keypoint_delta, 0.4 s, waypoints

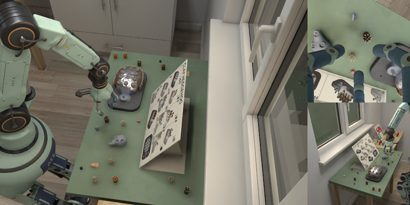R -193 1068 831, 0 100 0, 21 0 98, 49, tips 0 -33 147, 28 16 147, -28 16 147. Base. Camera 1210, 2 78 63, 100 -2 0

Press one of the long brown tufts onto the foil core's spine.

R499536512501501504499501495t500501500i498498500m502498500
